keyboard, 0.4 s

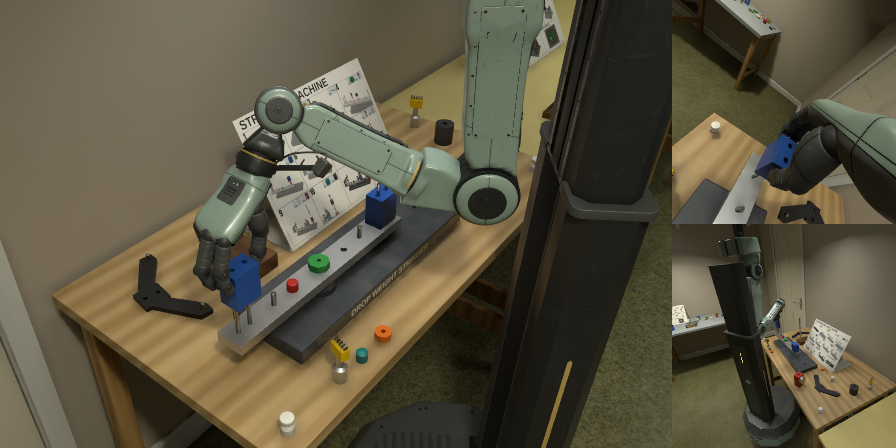R -149 687 804, -1 100 1, -63 0 -78, 48, tips 19 23 148, 30 89 150, 7 89 150, -13 52 67. Base. Camera 895, 0 59 81, 100 -1 0

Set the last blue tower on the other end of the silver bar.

> f10 x15 thumb -2 0 0
